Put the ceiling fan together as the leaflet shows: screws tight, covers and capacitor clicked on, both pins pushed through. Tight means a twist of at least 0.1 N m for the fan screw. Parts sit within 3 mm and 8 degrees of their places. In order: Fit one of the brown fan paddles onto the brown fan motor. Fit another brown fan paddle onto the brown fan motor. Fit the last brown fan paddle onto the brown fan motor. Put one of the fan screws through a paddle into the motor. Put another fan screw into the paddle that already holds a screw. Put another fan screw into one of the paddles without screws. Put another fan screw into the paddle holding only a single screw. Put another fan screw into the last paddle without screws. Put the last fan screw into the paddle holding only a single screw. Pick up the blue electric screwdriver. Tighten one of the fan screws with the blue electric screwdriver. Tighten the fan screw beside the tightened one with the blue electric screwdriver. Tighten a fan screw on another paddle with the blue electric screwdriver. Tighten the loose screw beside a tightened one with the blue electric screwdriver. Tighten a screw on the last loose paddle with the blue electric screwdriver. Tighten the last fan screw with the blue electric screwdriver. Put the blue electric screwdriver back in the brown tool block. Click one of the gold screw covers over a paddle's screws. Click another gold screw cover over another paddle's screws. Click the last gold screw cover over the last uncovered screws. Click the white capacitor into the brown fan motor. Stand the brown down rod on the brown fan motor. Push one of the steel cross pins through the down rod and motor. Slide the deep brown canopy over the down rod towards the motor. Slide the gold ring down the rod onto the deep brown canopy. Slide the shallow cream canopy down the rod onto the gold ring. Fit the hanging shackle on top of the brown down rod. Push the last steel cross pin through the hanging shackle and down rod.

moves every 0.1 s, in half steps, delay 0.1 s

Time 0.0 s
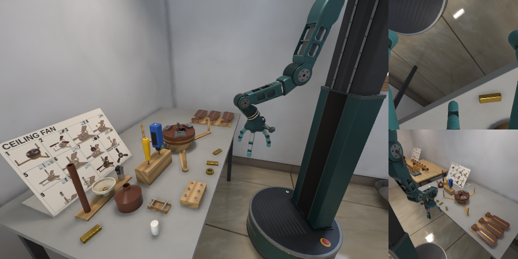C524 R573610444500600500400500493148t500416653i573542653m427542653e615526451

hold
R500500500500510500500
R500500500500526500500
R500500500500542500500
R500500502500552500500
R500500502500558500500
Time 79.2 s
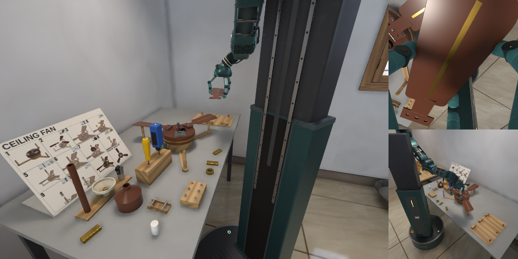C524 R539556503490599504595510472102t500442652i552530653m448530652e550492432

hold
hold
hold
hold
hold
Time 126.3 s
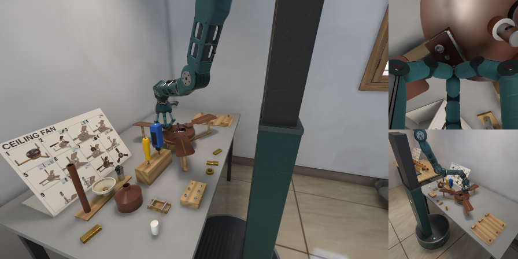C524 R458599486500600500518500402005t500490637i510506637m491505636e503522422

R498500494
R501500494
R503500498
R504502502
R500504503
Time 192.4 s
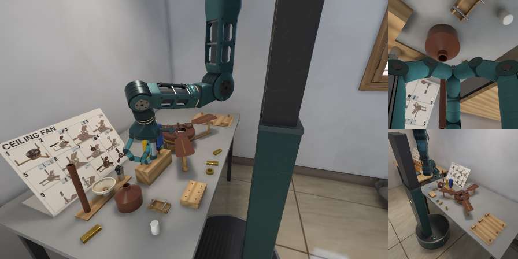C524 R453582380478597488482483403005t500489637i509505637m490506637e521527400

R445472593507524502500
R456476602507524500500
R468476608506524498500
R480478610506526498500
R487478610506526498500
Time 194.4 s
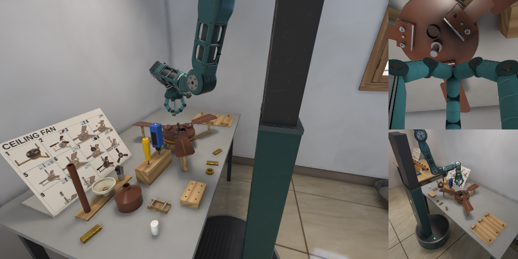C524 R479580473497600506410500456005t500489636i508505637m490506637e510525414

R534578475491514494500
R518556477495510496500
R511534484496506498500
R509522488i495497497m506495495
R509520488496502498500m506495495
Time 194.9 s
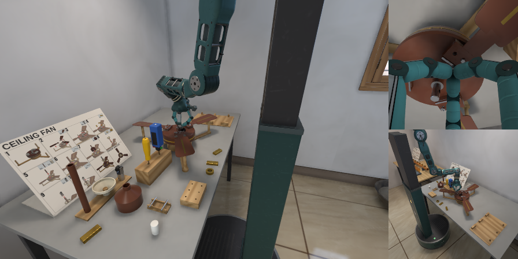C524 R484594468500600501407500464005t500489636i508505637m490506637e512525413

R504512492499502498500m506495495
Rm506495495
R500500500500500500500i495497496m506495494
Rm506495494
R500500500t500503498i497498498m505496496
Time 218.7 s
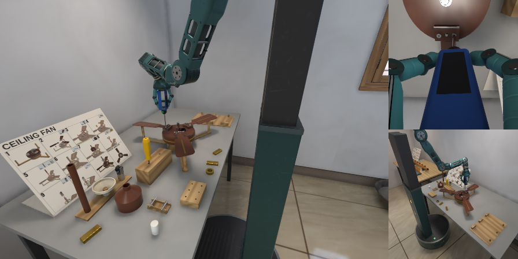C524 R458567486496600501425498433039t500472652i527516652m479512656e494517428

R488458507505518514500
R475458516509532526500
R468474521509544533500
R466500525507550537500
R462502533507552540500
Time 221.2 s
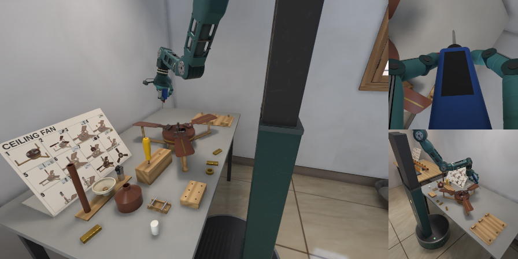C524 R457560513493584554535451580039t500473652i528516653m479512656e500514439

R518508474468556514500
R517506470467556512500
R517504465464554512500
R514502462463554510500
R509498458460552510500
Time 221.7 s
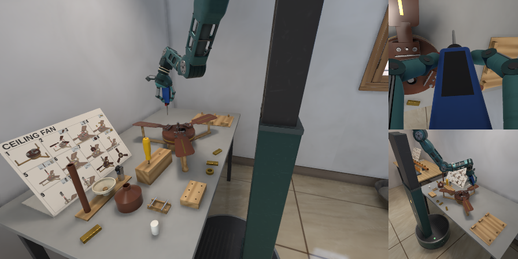C524 R461563504504596527576480561039t500473652i528516653m479512656e502514441

R505496456460550510500
R500496460465542506500
R499498468472532506500
R500498483485518504500
hold
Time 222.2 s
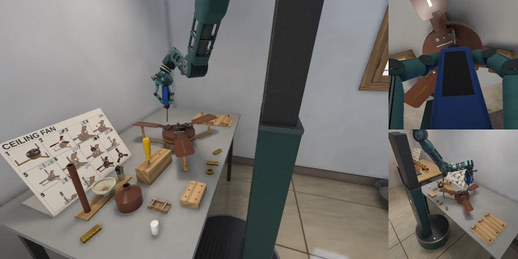C524 R462563494502600496595500532039t500473651i529516653m479512656e504514442

hold
R499498498500500500500
hold
hold
R498500497498500491500
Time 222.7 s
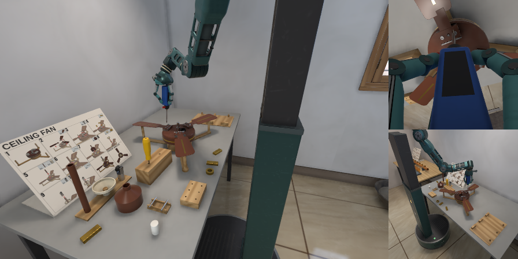C524 R462563494502600495595500531039t500473651i529516653m479512656e504514442

R495502496497500482500
R493504498498500484500
R496508498
R499508498500500497500
R502506499
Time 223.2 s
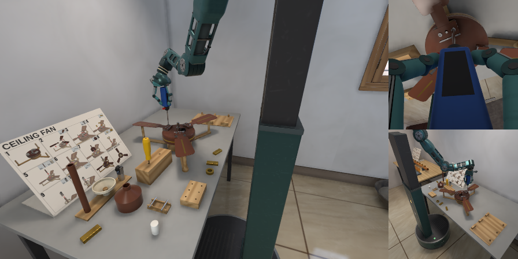C524 R461565493511599493595491531039t500473651i529516653m479512656e501512443

R502506499
R502510499
R502514499
R500516500
R502518499
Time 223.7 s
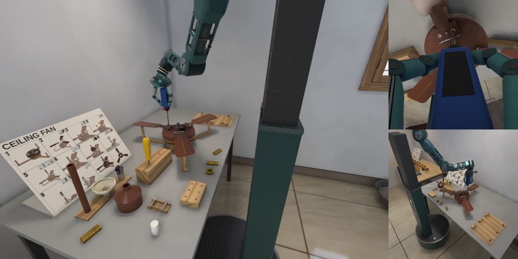C524 R461565493511599494595491531039t500474651i529517653m479512656e501512444

R502518499
hold
R502518496
hold
R501520494
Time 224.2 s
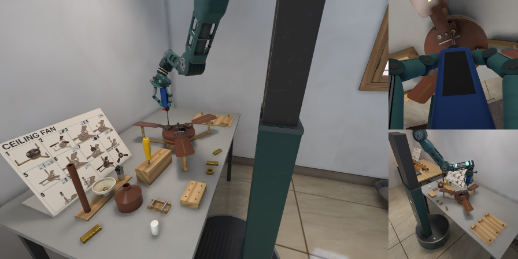C524 R461566493511599494595492531039t500474651i529517653m479512656e501512444

R502520496
hold
R505520496
hold
hold
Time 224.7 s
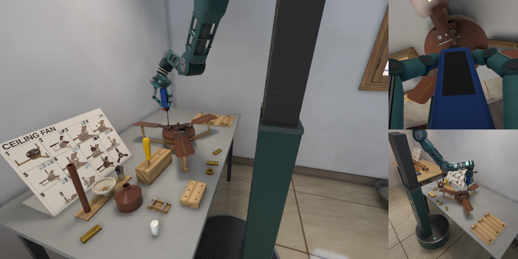C524 R461566493511599495595492531039t500474651i529517653m479512656e501512444

hold
hold
hold
R502520496
hold
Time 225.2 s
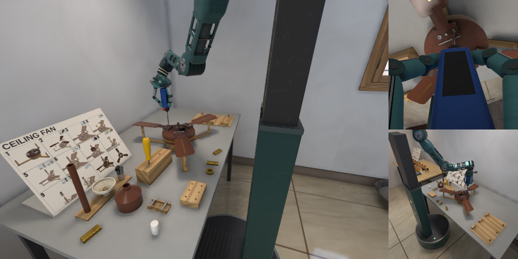C524 R461566493511599494595492531039t500474651i529517653m479512656e501512444

hold
hold
hold
hold
R504518495
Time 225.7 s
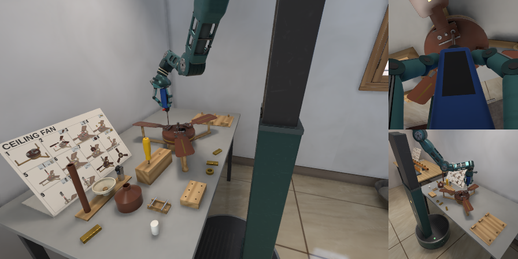C524 R461567493511599494595491531039t500474651i529517653m479512656e501512444

hold
hold
hold
hold
R502516499
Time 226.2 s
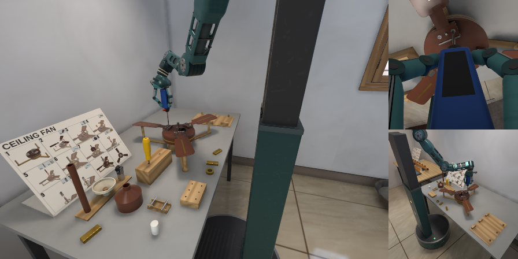C524 R461567493511599495595491531039t500474651i529517653m479512656e501512443

hold
hold
hold
R502506499
R502496499
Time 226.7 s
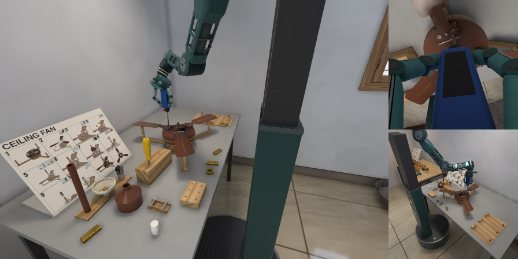C524 R461567493511599495594491533039t500474651i529517653m479512656e501512443

R502486499
R503476498
R503460498
R508446497501508502500
R527438503504518502500
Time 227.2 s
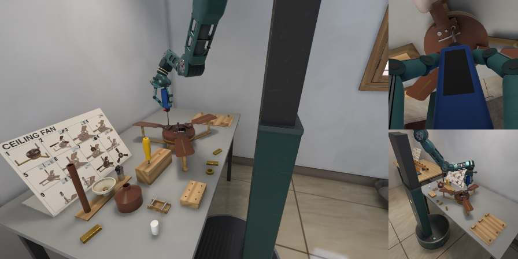C524 R461562493512599493595491531039t500474651i529517653m479512656e501512443

R555460504503528500500
R576488508501534502500
R584500515500536500500
R583510518500536500500
R575516517502532499500
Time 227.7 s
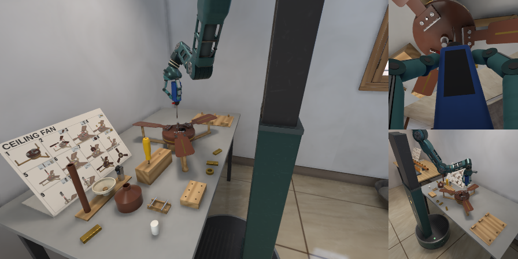C524 R480558496508599492600492502039t500474651i529517653m479512656e511516440

R553520511502524499500
R529520506502516499500
hold
R501504502
hold
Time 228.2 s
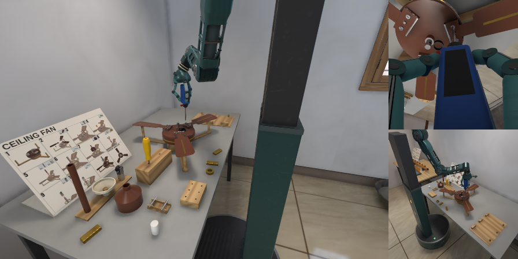C524 R487562498508599491599492490039t500474651i529517653m479512656e514518438

hold
R498500501495500496500
R497504502490500493500
R497508502491500494500
R498510501
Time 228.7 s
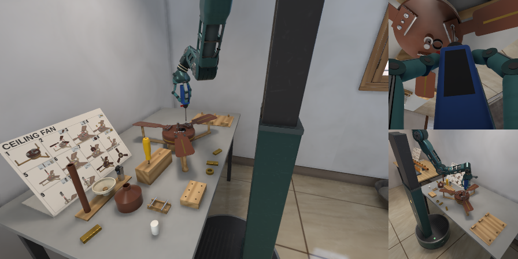C524 R487563498511598486599488490039t500474651i529517653m479512656e513516441

R500510500
R502508499
R500510497
R500516497
R499518498
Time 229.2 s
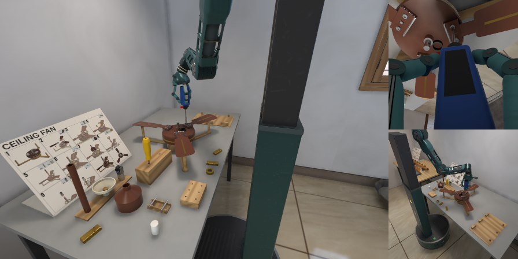C524 R487565498511599487599488490039t500475651i529517653m479512656e513516441

R500518497
R500518497
hold
R503518498
hold
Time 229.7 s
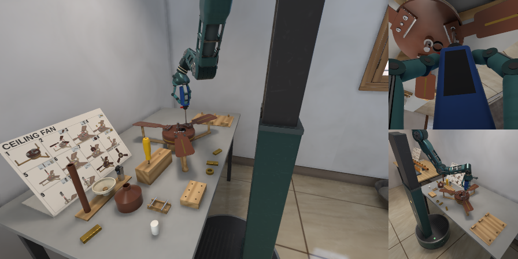C524 R486565499511599487599488490039t500475651i529517653m479512656e513516441

R502518496
hold
hold
hold
R502518496
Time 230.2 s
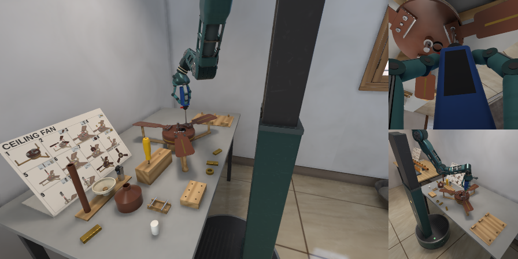C524 R486565499511599487599488490039t500475651i529517653m479512656e513516441

R502518496
R502518496
R500518497
R500518497
hold
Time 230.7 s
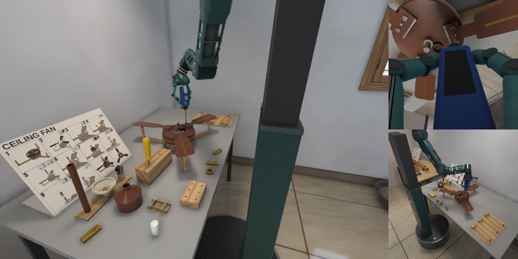C524 R486566499511599487599488490039t500475651i529517653m480512656e513516441

R500518497
hold
R502518496
R502518496
R502518496
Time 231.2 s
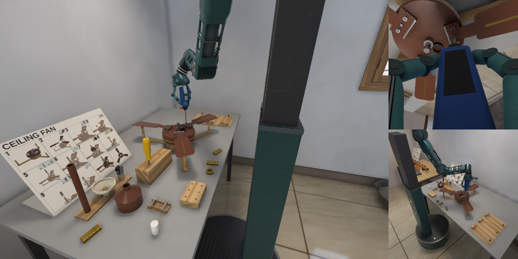C524 R486566499511599487599488490039t500475651i529517653m480512656e513516441

R502520496
hold
hold
hold
hold
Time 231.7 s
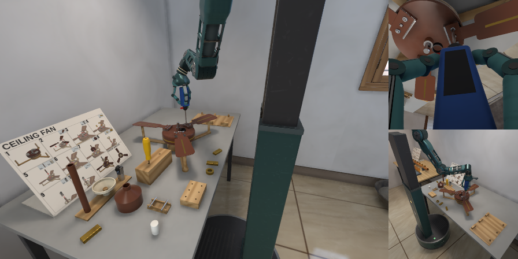C524 R487566499511599487599488491039t500476650i530518653m479512656e513516441

hold
R499506498
R499496498
R499484498
R501474494
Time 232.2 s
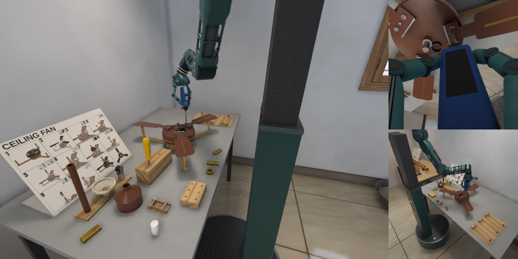C524 R487566498512598486599487492039t500476650i531518653m479512657e513516441

R506464488503506500500
R514456479506508501500
R525464469507510500500
R531486457507510500500
R522510466504508499500
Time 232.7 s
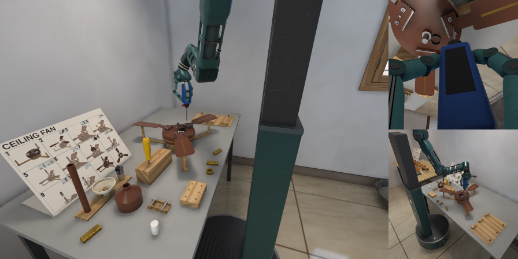C524 R491561492511599489598488486039t500475651i530517654m480512656e515519434

hold
R498504504
hold
hold
hold
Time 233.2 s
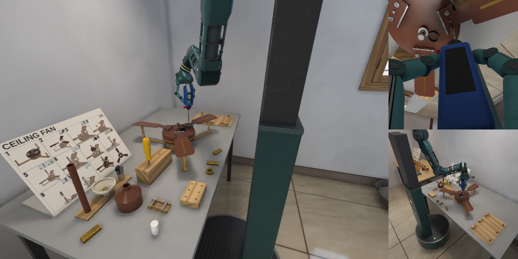C524 R492562492511599490598488484039t500475651i530517654m480512656e516520432

R504496495
R502498496
hold
hold
hold
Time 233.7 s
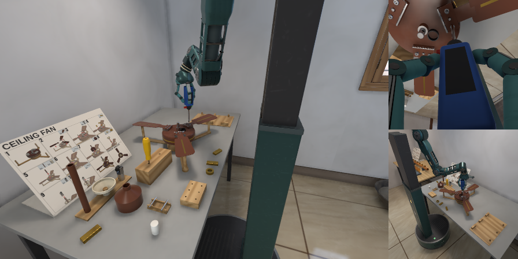C524 R492562491511599490598488484039t500475651i530517654m480512656e516521432

hold
R502498499492500496500
R502498499485500494500
R500500500
R500504500496500498500
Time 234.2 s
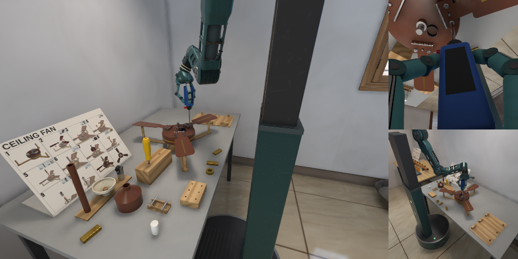C524 R492562491513598483598484485039t500475651i530517654m480512656e515519435

R502506499
R500506497
R500510497
R500514497
hold
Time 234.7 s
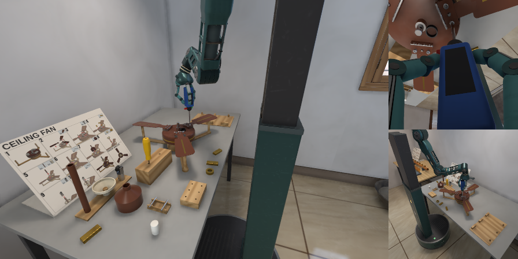C524 R492564491514598484598484485039t500475651i530517653m480512656e515519435

R502514499
R500514500
hold
hold
R502514499
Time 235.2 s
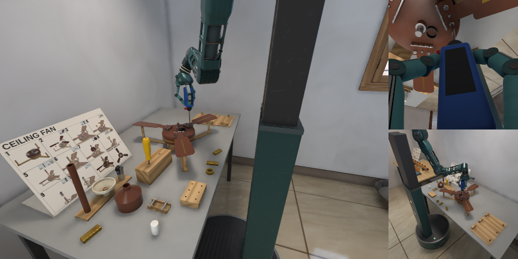C524 R492564491514598484598484485038t500475651i530517653m480512656e515519435

hold
R500514497
R502514496
hold
R502514496
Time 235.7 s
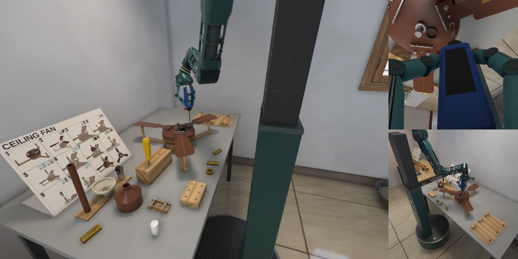C524 R492564491514598484598484485038t500475651i530517653m480512656e515519435

hold
hold
R502514496
hold
hold
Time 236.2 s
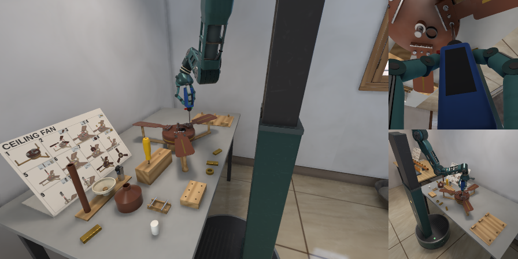C524 R492565491513598484598484485038t500475651i530517653m480512656e515519435

R502514499
hold
hold
R502514496
hold
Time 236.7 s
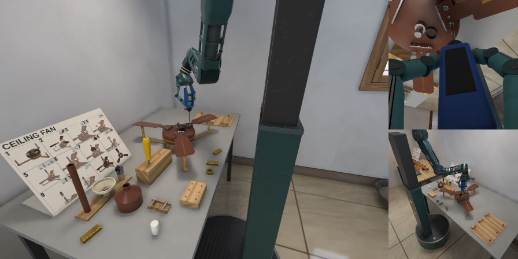C524 R492565491513598484598484485038t500475650i530517653m480512656e515519435

R502516496
hold
hold
hold
hold
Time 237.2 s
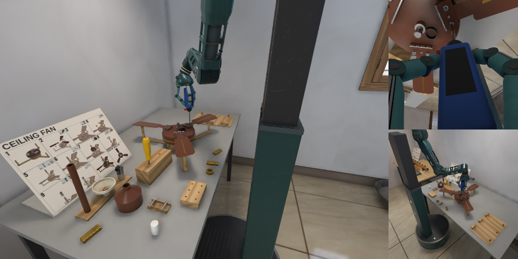C524 R492565491513598484598484485038t500475650i530517653m480512656e515519435

hold
R502512499501500502500
R503512498505500506500
R503512498508502507500
R502510496508502507500
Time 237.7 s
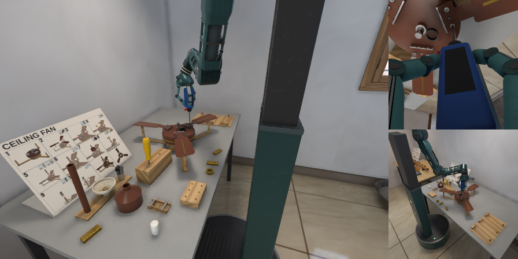C524 R492565491510599488598488486039t500475650i530517653m480512656e516520432

R502510496508502507500
R502510499509504508500
R502510499509506508500
R503508498509506508500
R503508498509504508500
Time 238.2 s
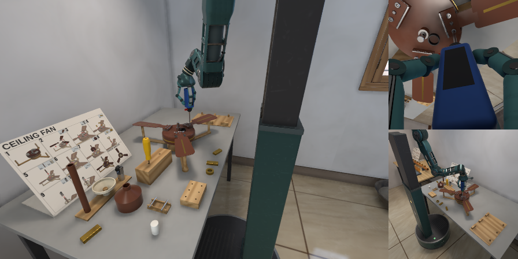C524 R493566490504600496599495486039t500475651i530518653m480512656e518522427

R502508499507504510500
hold
hold
R499506498502504503500
hold
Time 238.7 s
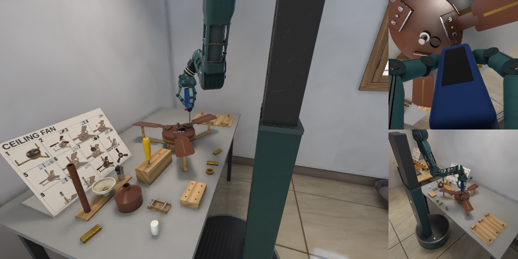C524 R493566490501600499599499486039t500475651i530518653m480512655e519523425

hold
R498496501
R498484501500504503500
R497476502
R497464500
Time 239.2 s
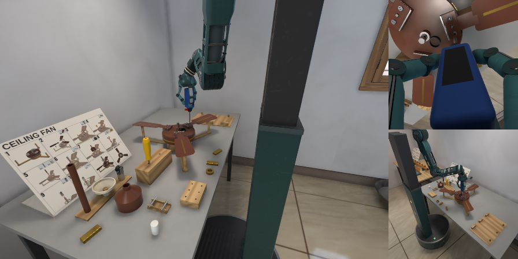C524 R493565490502600498599498486039t500475651i530518653m479512656e519523425

R492444493
R487428482505504504500
R477444450502506499500
R466484418498506497500
R461504404498506497500
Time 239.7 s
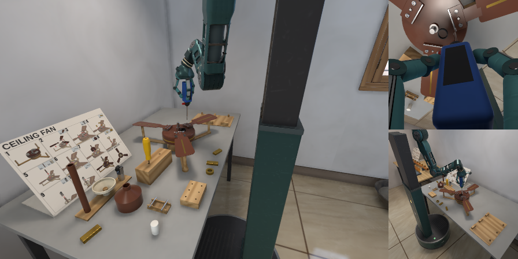C524 R488555481501600499598499483039t500476651i531518654m480512656e518524420

R468510409500506497500
R480520430499504498500m510494497
R492524456
R498518481500502500500
R499506496
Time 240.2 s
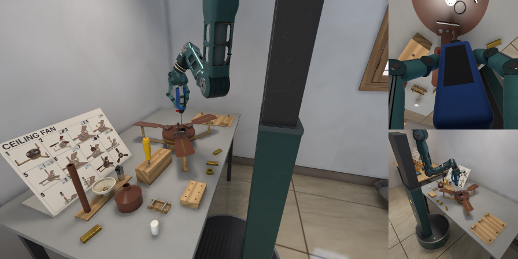C524 R483559465503600499598497479038t500476651i531518654m481511657e521527406

hold
hold
hold
hold
R500498500
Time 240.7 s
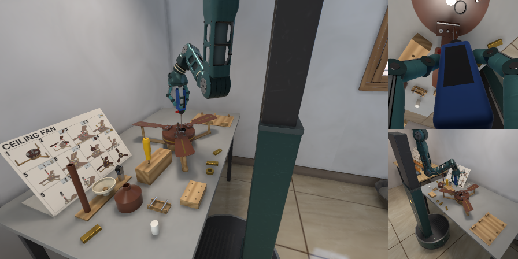C524 R483560466503600498598497479038t500476651i531518654m481511657e521527406

R500498503
hold
hold
hold
R500500497492500496500
